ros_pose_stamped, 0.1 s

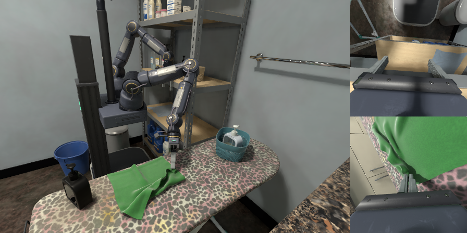R 88 -626 682, -38 -61 -70, 38 58 -72, 3. L 375 -48 892, 0 0 -100, 0 100 0, 110. Camera -237 -1126 1197, 50 77 -41, 85 -53 4
right_pose: {position: {x: 0.0875, y: -0.6259, z: 0.6820}, orientation: {x: -0.261, y: -0.884, z: 0.375, w: 0.104}}
right_gripper: {position: 0.0025}
left_pose: {position: {x: 0.3747, y: -0.0475, z: 0.8918}, orientation: {x: 0.000, y: -1.000, z: -0.001, w: 0.001}}
left_gripper: {position: 0.1100}

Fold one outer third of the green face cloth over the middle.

right_pose: {position: {x: 0.0882, y: -0.6256, z: 0.6820}, orientation: {x: -0.260, y: -0.884, z: 0.375, w: 0.104}}
right_gripper: {position: 0.0000}
left_pose: {position: {x: 0.3750, y: -0.0470, z: 0.8915}, orientation: {x: 0.000, y: -1.000, z: -0.001, w: 0.000}}
